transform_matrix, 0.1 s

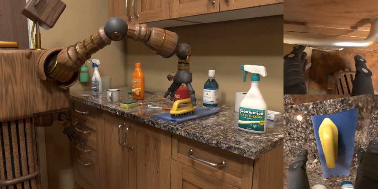R 518 -622 1000, 1 0 -100, 4 100 0, 126, tips 0 -73 146, 23 100 132, 0 74 147, -23 102 130. L 352 237 594, 48 0 -88, 0 -100 0, 126, tips 0 76 145, 23 -74 147, 0 -74 147, -23 -74 147. Camera -391 -1399 1227, 63 76 -17, 77 -64 0
right matrix: -0.999 0.037 0.006 0.518 0.037 0.999 0.003 -0.622 -0.006 0.003 -1.000 1.000; gripper: 0.126; thumb: 0.000 -0.073 0.146; index: 0.023 0.100 0.132; middle: 0.000 0.074 0.147; ring: -0.023 0.102 0.130
left matrix: 0.878 0.000 0.479 0.352 0.000 -1.000 0.000 0.237 0.479 0.000 -0.878 0.594; gripper: 0.126; thumb: 0.000 0.076 0.145; index: 0.023 -0.074 0.147; middle: 0.000 -0.074 0.147; ring: -0.023 -0.074 0.147

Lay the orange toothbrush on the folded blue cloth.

right matrix: -0.997 0.080 0.012 0.519 0.080 0.997 0.003 -0.622 -0.011 0.004 -1.000 1.017; gripper: 0.111; thumb: 0.000 -0.063 0.145; index: 0.023 0.102 0.130; middle: 0.000 0.063 0.147; ring: -0.023 0.102 0.129
left matrix: 0.878 0.000 0.480 0.352 -0.001 -1.000 0.000 0.237 0.480 0.000 -0.878 0.594
